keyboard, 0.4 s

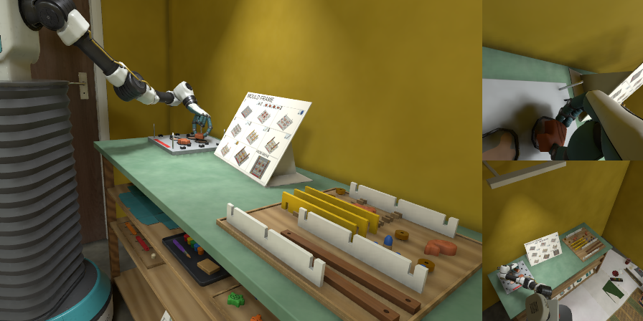R -175 287 1457, -6 94 -32, 97 -2 -26, 31, tips 15 23 124, 24 68 125, 7 71 125, -10 43 56, -22 42 51. Base. Camera 1126, 1 27 96, 100 -5 0

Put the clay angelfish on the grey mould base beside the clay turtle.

> d1 s2 x15 B 1 0 0.0
